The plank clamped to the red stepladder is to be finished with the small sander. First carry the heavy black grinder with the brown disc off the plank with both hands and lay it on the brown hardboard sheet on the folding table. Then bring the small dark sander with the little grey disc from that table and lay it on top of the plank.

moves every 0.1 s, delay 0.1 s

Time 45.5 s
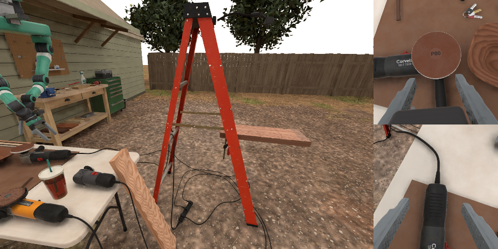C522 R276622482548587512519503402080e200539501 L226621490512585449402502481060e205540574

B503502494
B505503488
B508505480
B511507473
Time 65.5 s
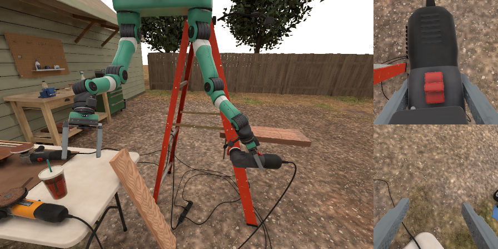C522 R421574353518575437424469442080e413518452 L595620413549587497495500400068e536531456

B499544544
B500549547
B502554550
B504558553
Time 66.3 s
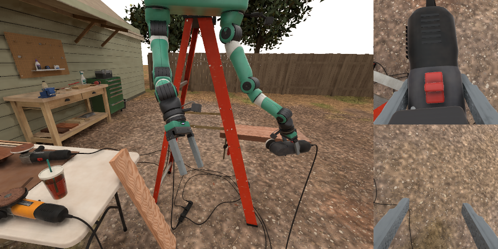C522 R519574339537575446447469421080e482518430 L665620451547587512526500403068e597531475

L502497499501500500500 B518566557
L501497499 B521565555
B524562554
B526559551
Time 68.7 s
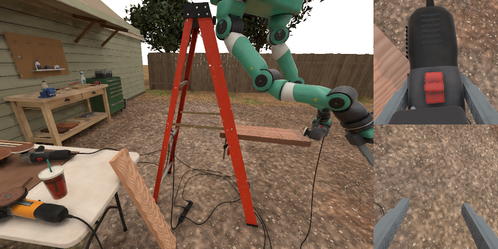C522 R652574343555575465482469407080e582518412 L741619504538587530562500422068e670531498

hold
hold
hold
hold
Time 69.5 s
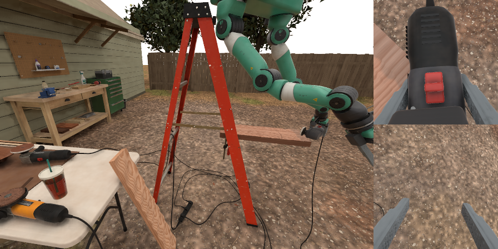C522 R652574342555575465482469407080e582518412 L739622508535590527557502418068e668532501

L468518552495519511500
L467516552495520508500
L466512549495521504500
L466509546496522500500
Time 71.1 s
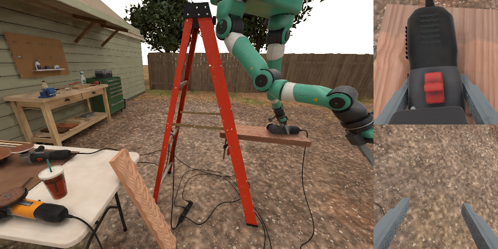C522 R652573343555575465482469407080e582518412 L711637548548588500498501400068e648539521

hold
hold
L500499500
hold
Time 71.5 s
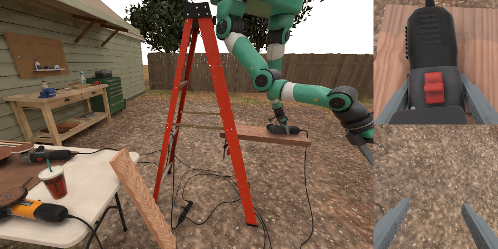C522 R652574343555575465482469407080e582518412 L711637548548588500497501400068e647539521

hold
hold
L501502500499501499514
hold
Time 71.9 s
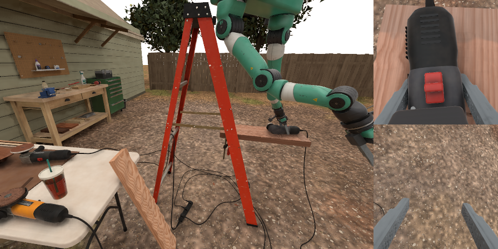C522 R652574343555575465482469407080e582518412 L711637548548588500497501400068e648539521

L500501500
hold
hold
hold
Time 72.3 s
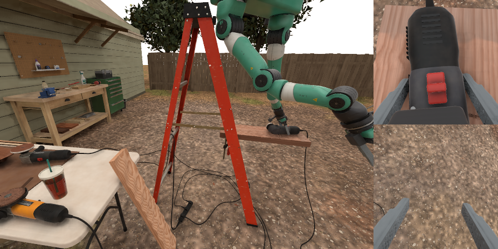C522 R652574343555575465482469407080e582518412 L711637548549587499496501400080e648539522

hold
L502485500500500498500
L505469500500499497500
L510453499500499495500
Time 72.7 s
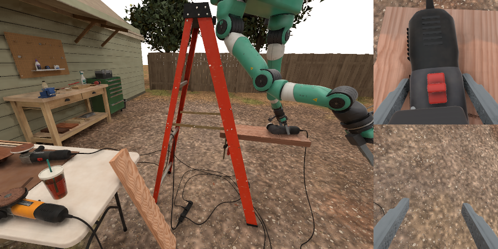C522 R652574343555575465482469407080e582518412 L711635548550587499496501400080e648539522

L516444499500499493500
L527443498500499491500
L537446498500500490500
L546450497499500489500
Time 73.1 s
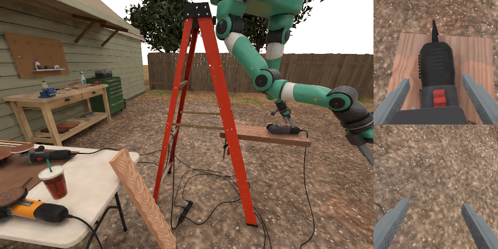C522 R652574343555575465482469407080e582518412 L717619548556583500498501400080e640541515

L550453498499500488500
L549457498499500488500
L543463497499500490500
L530474498500501493500
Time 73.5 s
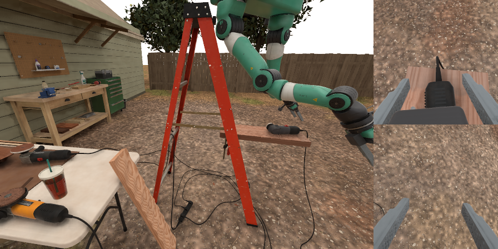C522 R652574343555575465482469407080e582518412 L732604548565576499498501400080e642541515

L517485499
hold
L502498500500500499500
hold
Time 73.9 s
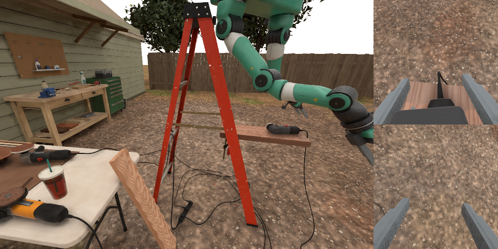C522 R652574343555575465482469407080e582518412 L737599547568573499497501400080e645540517

hold
hold
hold
hold
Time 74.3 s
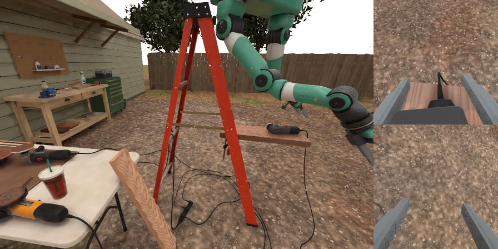C522 R652574343555575465482469407080e582518412 L737599547569573499497501400080e645540517

hold
hold
hold
hold
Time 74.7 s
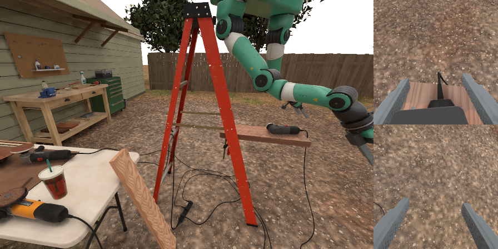C522 R652574343555575465482469407080e582518412 L737599547569573499497501400080e645540517

done
